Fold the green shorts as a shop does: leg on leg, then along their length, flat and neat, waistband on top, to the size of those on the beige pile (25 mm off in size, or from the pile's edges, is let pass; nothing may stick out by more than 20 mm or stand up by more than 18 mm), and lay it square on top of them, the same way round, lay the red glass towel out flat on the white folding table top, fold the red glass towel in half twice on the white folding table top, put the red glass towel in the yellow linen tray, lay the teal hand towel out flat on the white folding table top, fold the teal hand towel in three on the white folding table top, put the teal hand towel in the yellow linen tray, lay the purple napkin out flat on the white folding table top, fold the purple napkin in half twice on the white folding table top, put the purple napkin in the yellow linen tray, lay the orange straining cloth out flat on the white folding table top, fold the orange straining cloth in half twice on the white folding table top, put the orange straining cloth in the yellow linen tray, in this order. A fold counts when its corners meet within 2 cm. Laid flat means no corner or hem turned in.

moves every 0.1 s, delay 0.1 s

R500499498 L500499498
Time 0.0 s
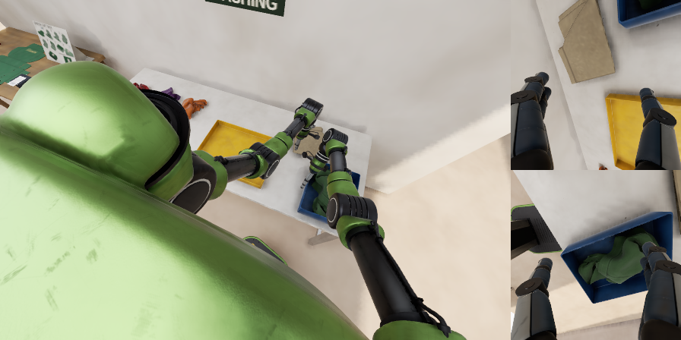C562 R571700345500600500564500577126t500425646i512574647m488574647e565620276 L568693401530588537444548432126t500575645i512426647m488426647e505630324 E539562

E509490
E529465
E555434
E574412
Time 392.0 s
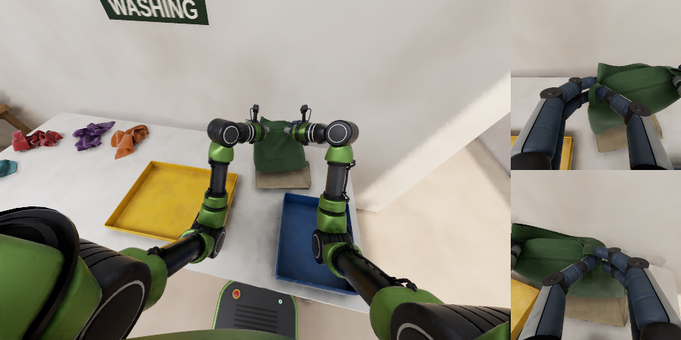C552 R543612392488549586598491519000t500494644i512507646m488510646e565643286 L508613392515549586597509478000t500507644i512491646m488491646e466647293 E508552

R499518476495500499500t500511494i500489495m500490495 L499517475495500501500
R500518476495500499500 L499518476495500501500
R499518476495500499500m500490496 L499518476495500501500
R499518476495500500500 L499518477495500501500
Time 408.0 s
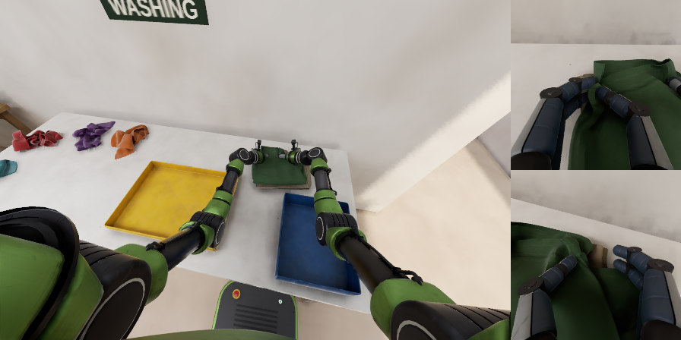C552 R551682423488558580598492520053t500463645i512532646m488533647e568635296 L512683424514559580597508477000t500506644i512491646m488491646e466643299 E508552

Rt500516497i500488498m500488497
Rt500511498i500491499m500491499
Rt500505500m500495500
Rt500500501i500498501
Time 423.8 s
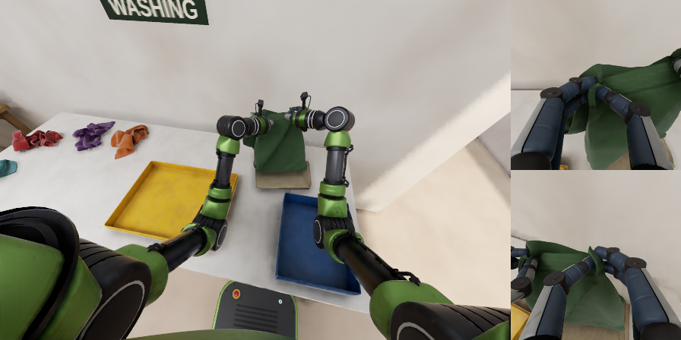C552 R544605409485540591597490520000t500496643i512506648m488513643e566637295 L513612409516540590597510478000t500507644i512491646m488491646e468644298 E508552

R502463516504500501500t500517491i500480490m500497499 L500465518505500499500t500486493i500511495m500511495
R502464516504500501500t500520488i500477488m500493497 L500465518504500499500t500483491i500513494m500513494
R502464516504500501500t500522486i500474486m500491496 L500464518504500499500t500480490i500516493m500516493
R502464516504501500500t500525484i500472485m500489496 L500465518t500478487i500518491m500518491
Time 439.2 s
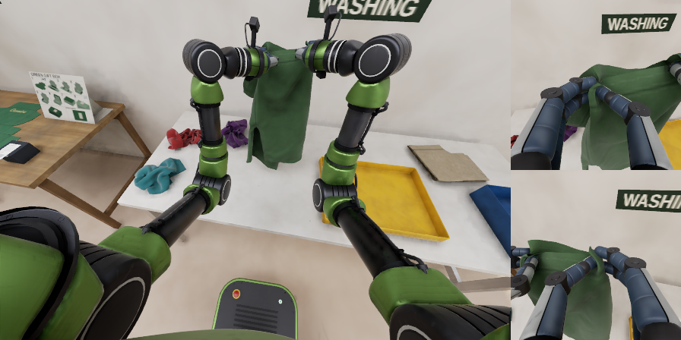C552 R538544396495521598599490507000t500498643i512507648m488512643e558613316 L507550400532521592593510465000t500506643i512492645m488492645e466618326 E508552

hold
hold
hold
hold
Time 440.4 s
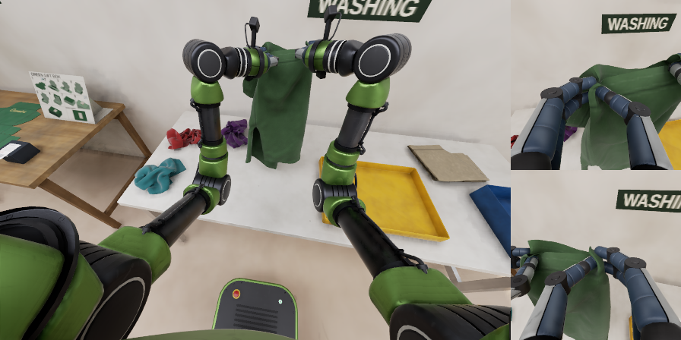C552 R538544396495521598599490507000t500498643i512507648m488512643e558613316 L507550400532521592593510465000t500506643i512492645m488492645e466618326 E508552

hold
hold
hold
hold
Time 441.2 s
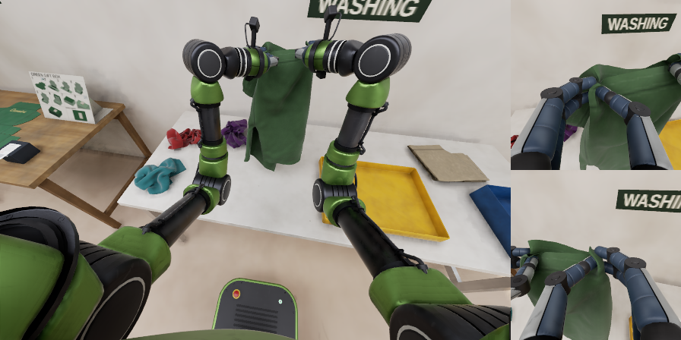C552 R538544396495521598599490507000t500498643i512507648m488512643e558613316 L507550400532521592593510465000t500506643i512492645m488492645e466618326 E508552

hold
hold
hold
hold
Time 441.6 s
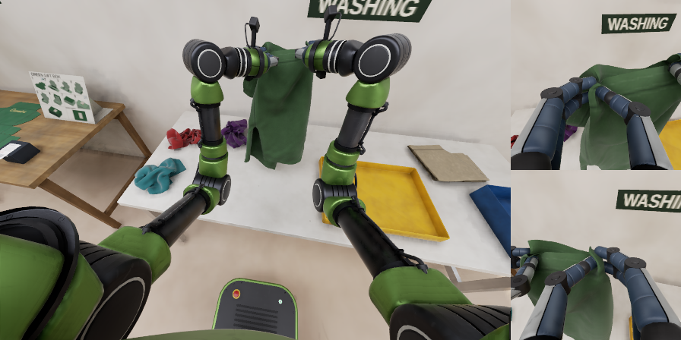C552 R538544396495521598599490507000t500498643i512507648m488512643e558613316 L507550400532521592593510465000t500506643i512492645m488492645e466618326 E508552

hold
hold
hold
hold
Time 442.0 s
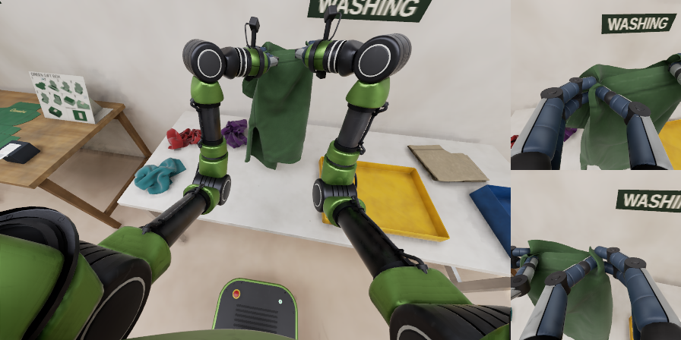C552 R538544396495521598599490507000t500498643i512507648m488512643e558613316 L507550400532521592593510465000t500506643i512492645m488492645e466618326 E508552

hold
hold
hold
hold
hold
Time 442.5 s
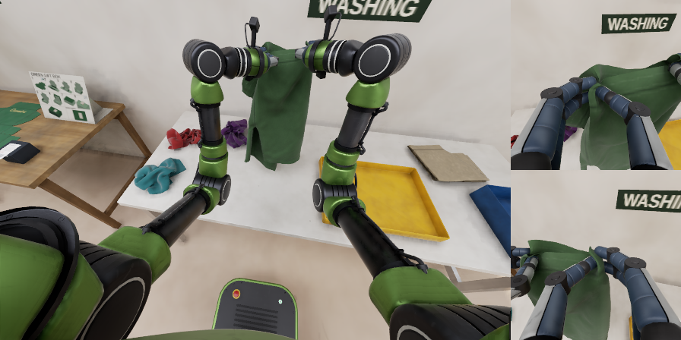C552 R538544396495521598599490507000t500498643i512507648m488512643e558613316 L507550400532521592593510465000t500506643i512492645m488492645e466618326 E508552

hold
hold
hold
hold
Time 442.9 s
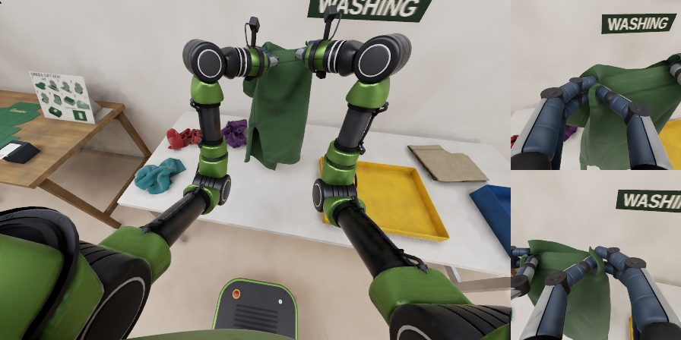C552 R538544396495521598599490507000t500498643i512507648m488512643e558613316 L507550400532521592593510465000t500506643i512492645m488492645e466618326 E508552

hold
R499499504 L498499504
R497499511 L496499511
R494500520499501500500 L494500521499501500500
R491502527 L492502528
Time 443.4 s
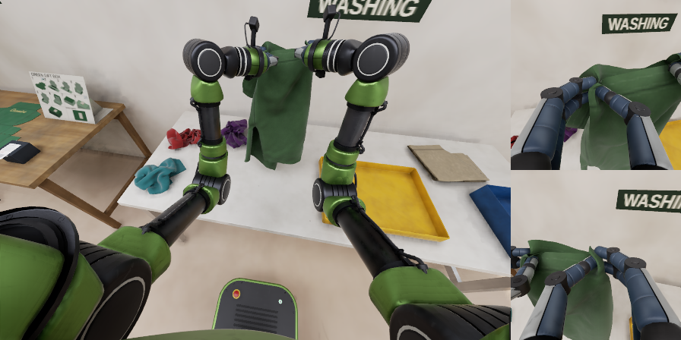C552 R538544397495521598599490507000t500498643i512507648m488512643e558613317 L507550402532521592593510465000t500506643i512492645m488492645e466617326 E508552

R490503531 L491504532
R491505532500501500500 L490505533499501500500
R492506532499502500500 L491506533499501501500
R493508532 L493508532
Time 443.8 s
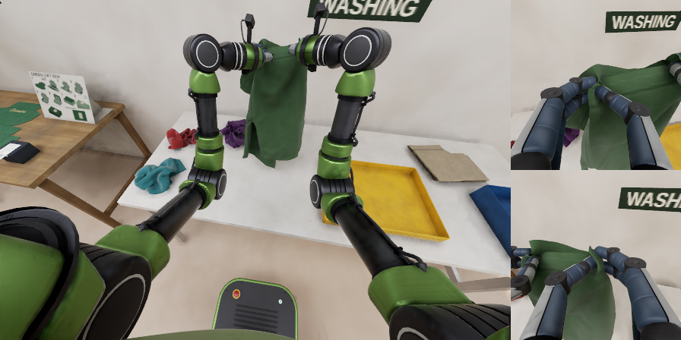C552 R535546408496522597599490507000t500498643i512507648m488512643e556610318 L504552413533522592593510464000t500506643i512492645m488492645e463614329 E508552

R494509532 L494509532
R495511531500501500500 L496511532499501500500
R497512531499501499500 L497511532
R498513531499502500500 L498511532499501501500
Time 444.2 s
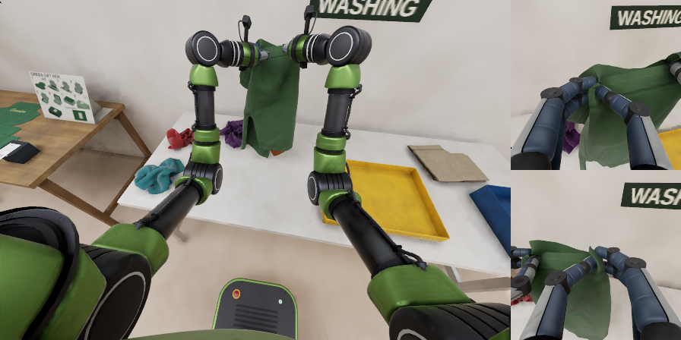C552 R531548414497523597599491505000t500498643i512507648m488512643e552606313 L500554419534524591592510463000t500506643i512492645m488492645e458610325 E508552

R500514531499501500500 L499514531
R501516530499501500500 L500515529499500501500
R502518529 L501518528
R502520527499500500500 L502520526499500500500
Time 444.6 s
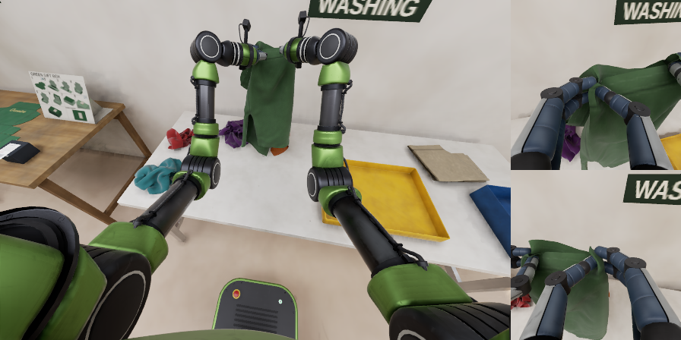C552 R530553425499525597599490504000t500498643i512507648m488512643e551603315 L500559431535525590592510462000t500506643i512492645m488492645e457606328 E508552

R502524523498500500500 L502524522498500501500
R502527517498500500500 L502527516498500501500
R501531508498500500500 L501530507498500501500
R501533500498500500500 L500533500498500501500
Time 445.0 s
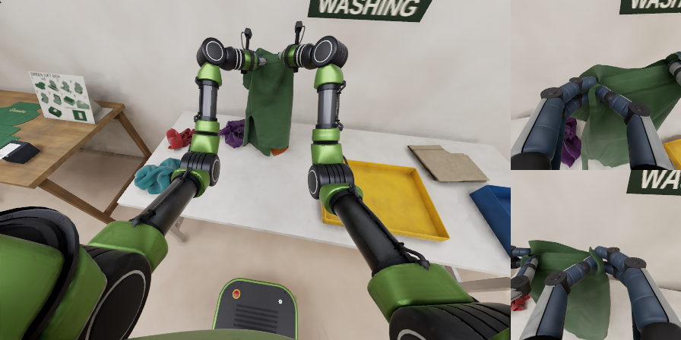C552 R533567440500527596599490503000t500498643i512507648m488512643e552607321 L502573445536528589591510460000t500506643i512492645m488492645e457609335 E508552

R500534494498500500500t500522486i500473486m500492497 L499533494t500478487i500518491m500518491
R499534491498500500500t500522487i500474487m500493497 L499533491498500501500t500483491i500513494m500513494
R499533488498500500500t500524484i500472485m500491496 L499532488498500501500t500488494i500509496m500509496
R498531486498500500500t500527482i500469483m500488495 L499531486497500501500
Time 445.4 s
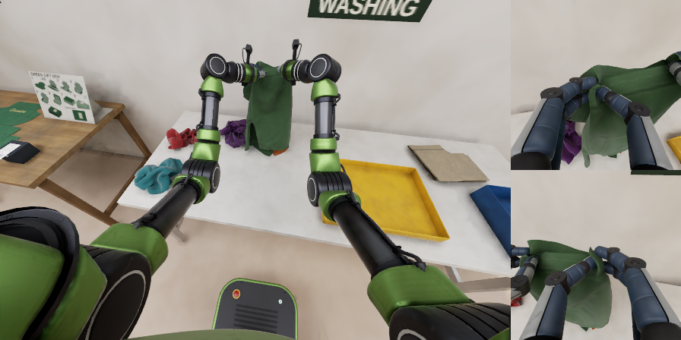C552 R533579439500530596600490503000t500498644i512507648m488512643e552613317 L502585445536530589591510460000t500506644i512492645m488492646e457615331 E508552

R498529481497500500500 L498529481497500501500
R497526477497500500500 L497526477497500501500t500487493i500511495m500511495
R497523473496500500500m500488494 L496523473497500501500
R496521471 L496521472497500501500
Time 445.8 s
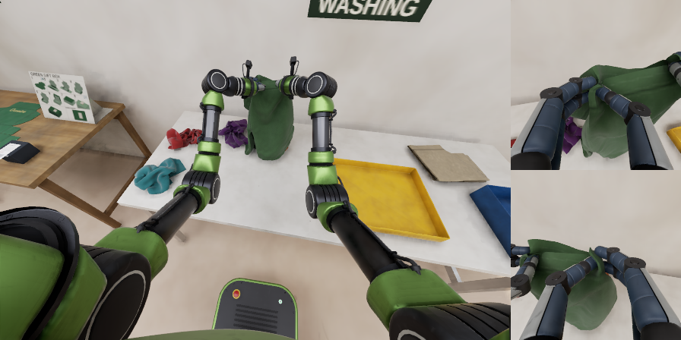C552 R532590434500533595600491503000t500498643i512507648m488512643e552622312 L502596439535533587591510460000t500507644i512491646m488491646e456623326 E508552

R496521470497500500500 L496520472497500501500t500484491i500513494m500513494
R496522470497500500500 L496520472497500501500t500481490i500515493m500515493
R496522471496500500500 L496521473497500501500t500478487i500518491m500518491
R496522472 L496522473497500501500t500476485i500520490m500520490
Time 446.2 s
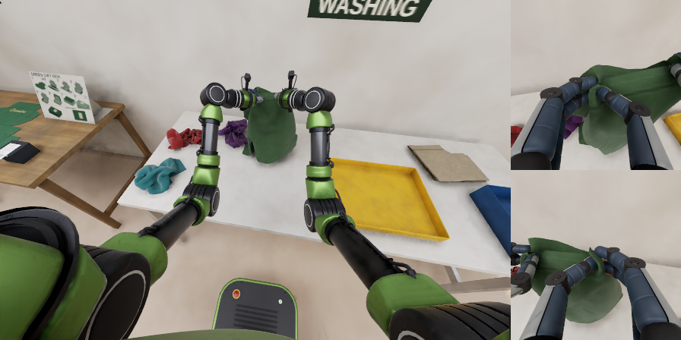C552 R530594425499536593599491505000t500498643i512507648m488512643e553627306 L500600430534537587591510460000t500507644i512492645m488492646e457628319 E508552

R496522472497500499500 L496523473t500473482i500522488m500522488
R496523472497500499500 L496523473498500501500t500473483
R496523472497500500500 L496523473498500501500i500522489
R496523472497500500500 L497522474497500501500
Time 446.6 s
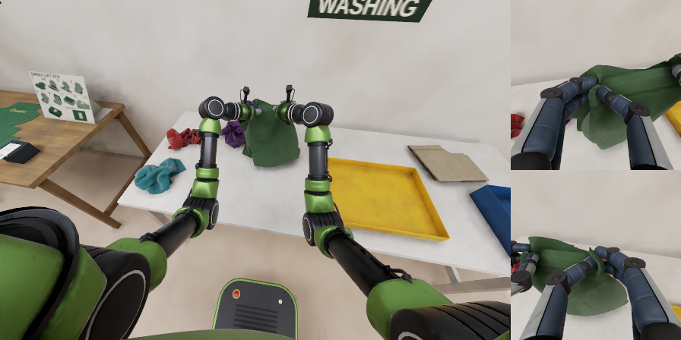C552 R529603415499539592599490505000t500498643i512507648m488512643e552634298 L499608421533540586591509460000t500506643i512492645m488492645e456636311 E508552

R497523472 L497523473497500501500
R497522472497500500500 L496523473497500502500
R497522471 L495522473t500476485i500519490m500519490
R496521472497500500500i500469482 L495521474498500501500t500478488i500517492m500517492
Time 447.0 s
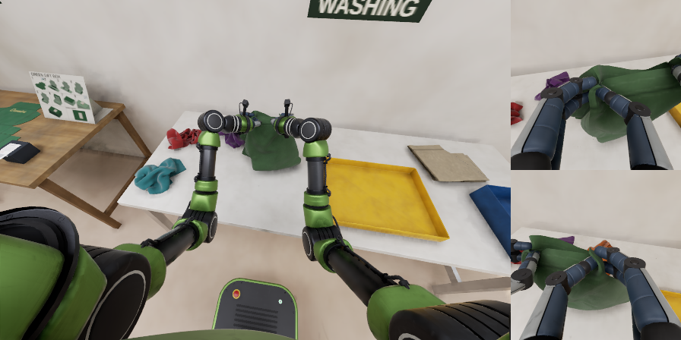C552 R527611406499542591599491506000t500498643i512507648m488512643e552641289 L497617412533543584591509460000t500506643i512492645m488492645e455642302 E508552

R496519476 L496518477498500501500t500476485i500519490m500519490
R497514482498500500500 L497514482t500473483i500522489m500522489
R499508489 L498508489m500522488
hold
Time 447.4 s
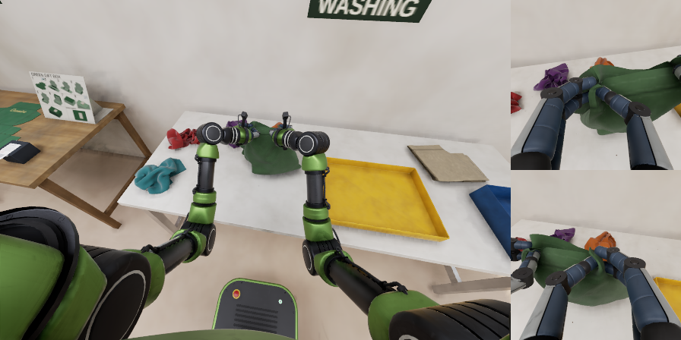C552 R526618398499545590599491506000t500498643i512507648m488512643e552646282 L496623404532545583591510460000t500506644i512492645m488492646e454646295 E508552

hold
hold
hold
hold
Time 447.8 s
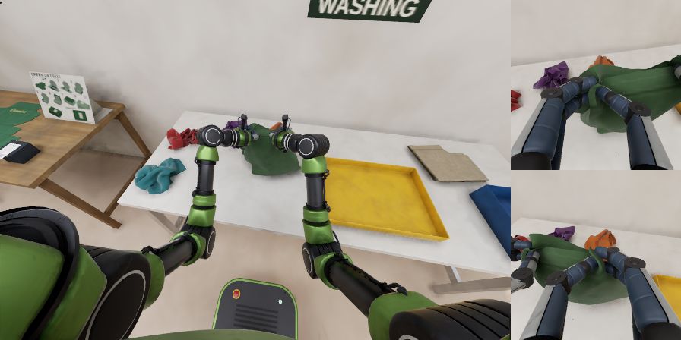C552 R526619397499545589599491506000t500498643i512507648m488512643e552646280 L496625403532545583591510460000t500506644i512492645m488492646e453647293 E508552

hold
hold
hold
hold
L500499499
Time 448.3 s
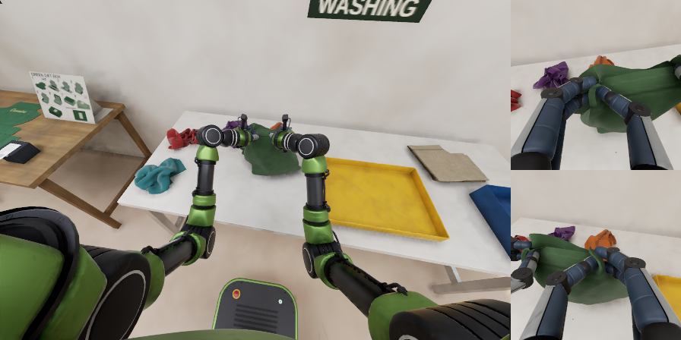C552 R526619397499545589599491506000t500498643i512507648m488512643e552646280 L496625403532545583591510460000t500506644i512492645m488492646e453647293 E508552

hold
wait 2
R499503494 L499503495499500500500
R498508488499500500500 L498507490
R497515481 L497514483498500501500
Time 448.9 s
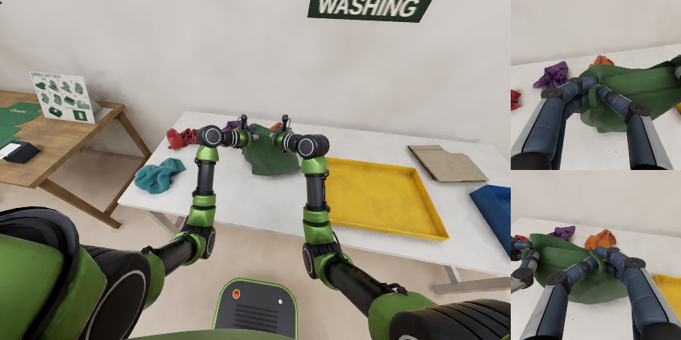C552 R526620396499545589599491506000t500498643i512507648m488512643e552646280 L496625403532546583591509459000t500506644i512492645m488492646e453647293 E508552

R497519477498500500500 L496518477
R496522474497500499500 L496521474498500501500
R496523473 L496523473498500501500
R496524472497500500500 L496523474497500501500
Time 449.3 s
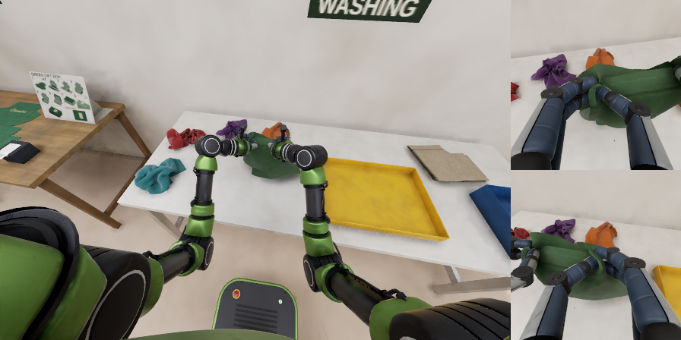C552 R524627388499548588599491506000t500498643i512507648m488512643e553650273 L495632395532548582591509459000t500506644i512492645m488492646e452650286 E508552

R496524472497500500500 L496523474
R496524472 L496522475498500501500
R496524473498500500500 L496522474498500501500
R497524473497500500500 L496522474497500501500
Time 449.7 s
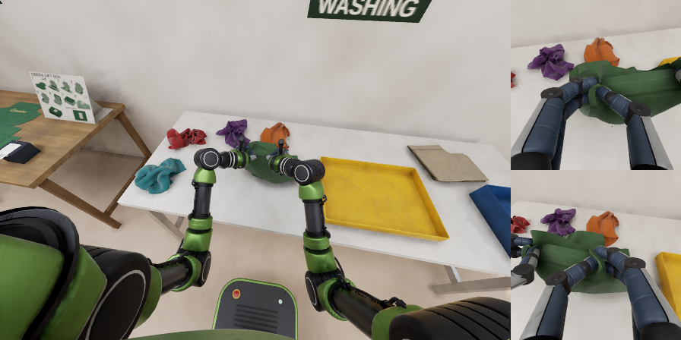C552 R523636379499550587599491506000t500498643i512507648m488512643e553653262 L493640386531550581591509459000t500506644i512492645m488492646e451654276 E508552

R497524473 L496522474497500501500
R497524473497500500500 L496522474
R496524472 L496522474498500501500
R496524472498500500500 L496523474498500501500
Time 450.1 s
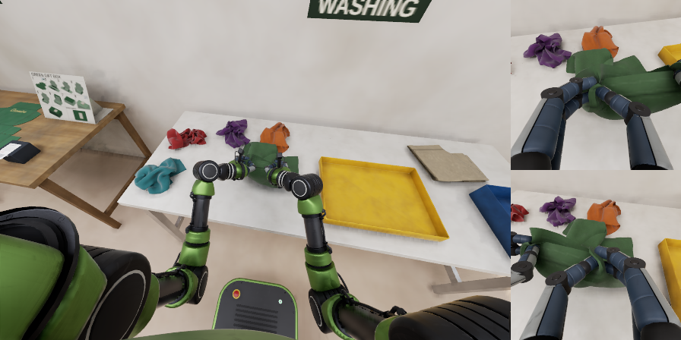C552 R522644370499553585599491507000t500498643i512507648m488512643e555656252 L492648378531553579591509459000t500506644i512492645m488492646e450656266 E508552

R496524472498500500500 L496523474498500501500
R496524472498500500500 L496523474498500501500
R496524473497500499500 L496522473498499501500
R496524473 L496523473498499501500
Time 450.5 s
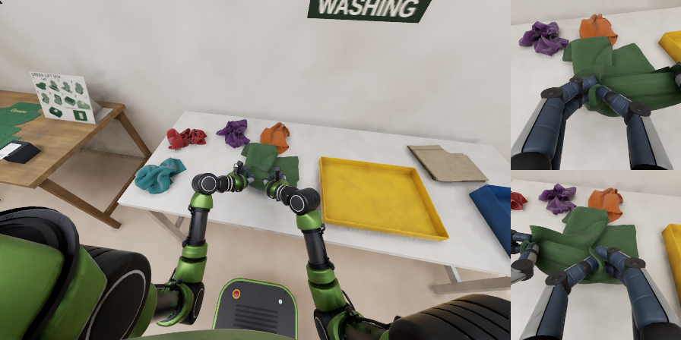C552 R520653361499555584599491507000t500498643i512507648m488512643e557657240 L491657369530555578590509458000t500506644i512492645m488492646e449657255 E508552

R497523473498500500500 L496523474498500501500
R497524472498500500500 L496522474498500501500
R496524472498500500500 L496522474498500501500
R496524472498500500500 L496521474498500501500
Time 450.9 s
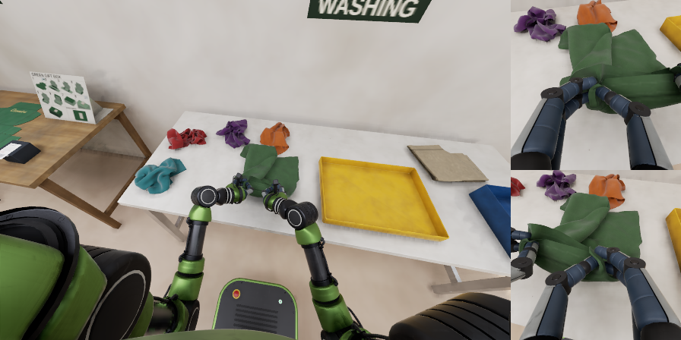C552 R519662352499557582599491507000t500498643i512507648m488512643e560657230 L489665360529557576591509458000t500506644i512492645m488492646e447657244 E508552

R496523472498500500500 L496521474498500501500
R497524472498500500500 L496521475498500500500
R497524473498500500500 L496522475498500500500
R497525473498500500500 L496522476498500501500
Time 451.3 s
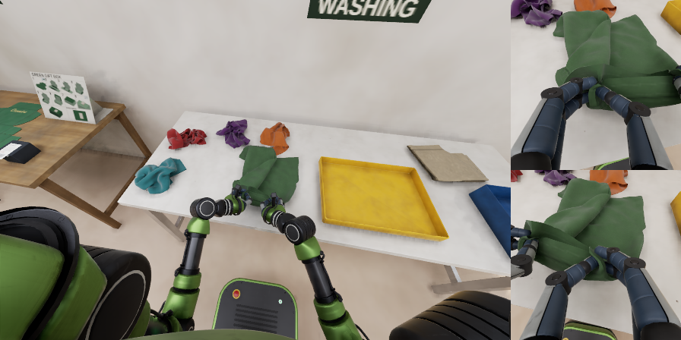C552 R518670342500559581599491507000t500498643i512507648m488512643e564655221 L488673351529559575590508458000t500506644i512492645m488492646e446655234 E508552

R497524473498500500500 L496522475
R496524472498500500500 L496520475498500501500
R496522471 L496519474
R496521469 L495517473
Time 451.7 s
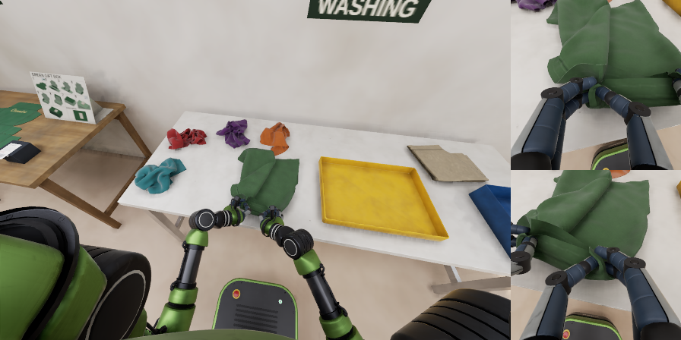C552 R516679333500561580599491507000t500498643i512507648m488512643e568653213 L487680343529561574590508458000t500507644i512492645m488492646e445653225 E508552

R496519468499499500500 L495515472
R496515472 L495511475
R497510478 L496508480
R498506487 L497504488
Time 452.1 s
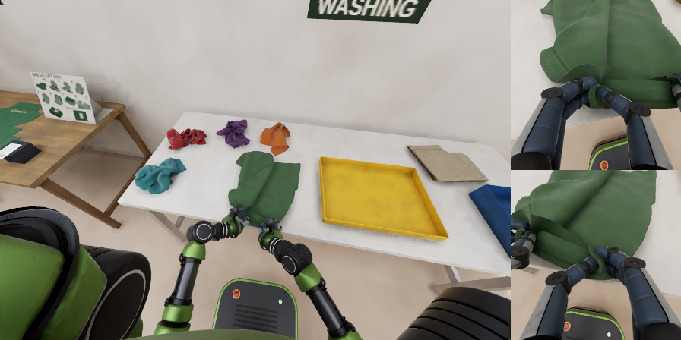C552 R515685324499561579599491508000t500498643i512507648m488512643e575650207 L486685334529562573590508458000t500507644i512492645m488492646e444649216 E508552

L498502495
R500501498
hold
hold
hold
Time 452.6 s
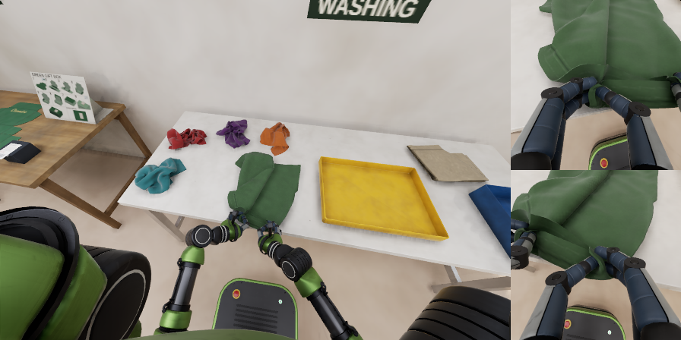C552 R515686321499561579599491508000t500498643i512507648m488512643e578649205 L485686332529562573590508458000t500507644i512492645m488492646e444648212 E508552

L501499500t500474483i500521489m500521489
L503500500t500485491i500510494m500511494
Lt500508500i500490500m500491500
Lt500525502i500476501m500477501
Lt500529502i500474502m500474501
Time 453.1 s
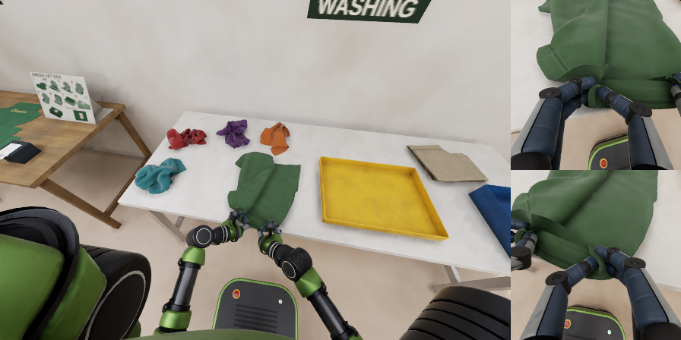C552 R515686321499561579599491508000t500499643i512507648m488512643e578649205 L486686332529562573590508458003t500509643i512489645m488489645e443648212 E508552

Lt500525502m500479501
Lt500510500i500491500m500491500
hold
Lt500499500
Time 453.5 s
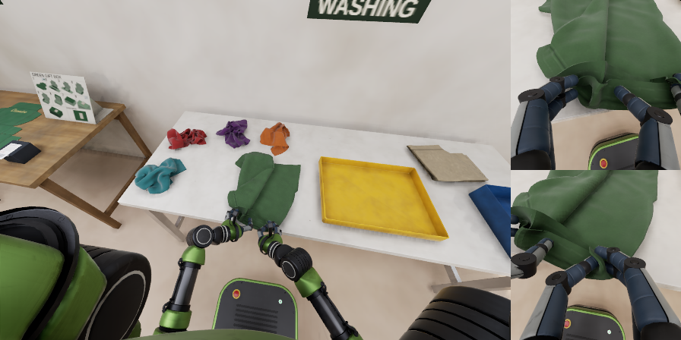C552 R515686321499561579599491508000t500499643i512507648m488512643e578649205 L486686332529562573590508458051t500535645i512466646m488466647e443648213 E508552

Lt500499500
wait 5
L499500501
hold
hold
hold
L499495495
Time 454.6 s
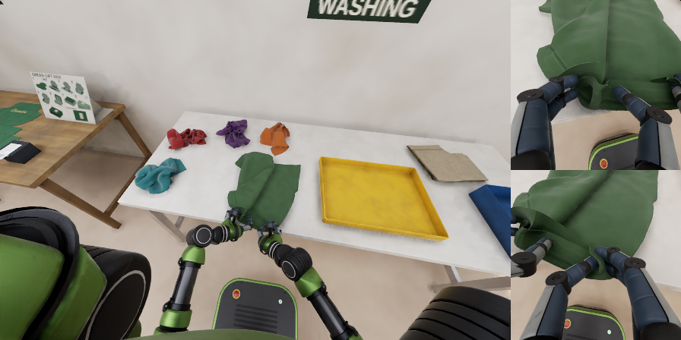C552 R515686321499561579599491508000t500499643i512507648m488512643e578649205 L486686332529562573590508458051t500535645i512466646m488466647e443648213 E508552

L498489489
L495481483
L493475481499499500500
L491474488495496501500
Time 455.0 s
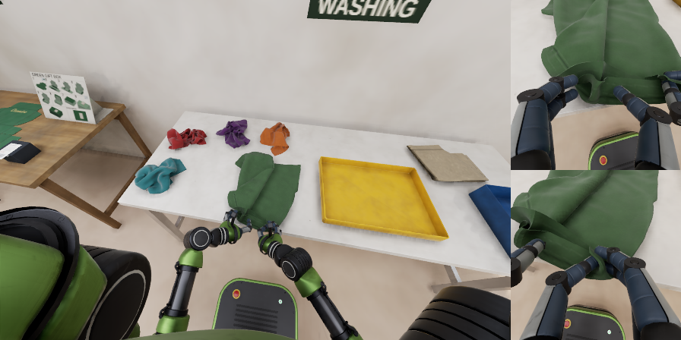C552 R515686321499561579599491508000t500499643i512507648m488512643e578649205 L485682328529562573590508458051t500535645i512466646m488466647e443647210 E508552

L489476497490492502500
L487480509486490502500t500496500i500503500m500503500
L485482516484489502500t500499500i500500501m500501500
L483484523484489502500i500501500
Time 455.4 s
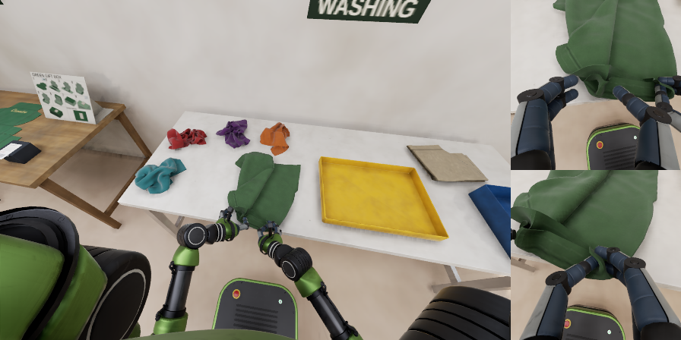C552 R515686321499561579599491508000t500499643i512507648m488512643e578649205 L481674328521571567594505465049t500533645i512467646m488467647e444647210 E508552

L482486529484489503500
L482490533486489503500
L483492534487491502500
L486495530490493502500
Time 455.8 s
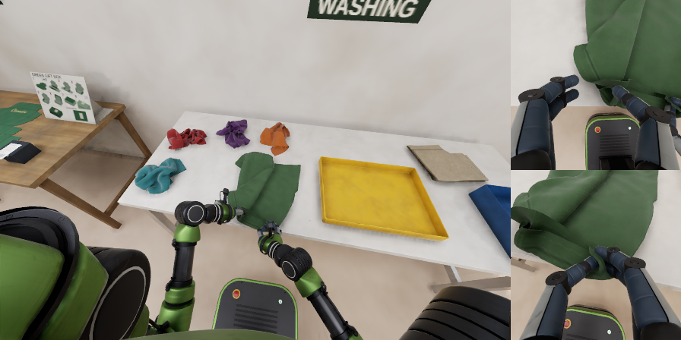C552 R515686321499561579599491508000t500499643i512507648m488512643e578649205 L474670337511583555597502477049t500533645i512468646m488468647e447654227 E508552

L490497523493495501500
L494498513
hold
hold
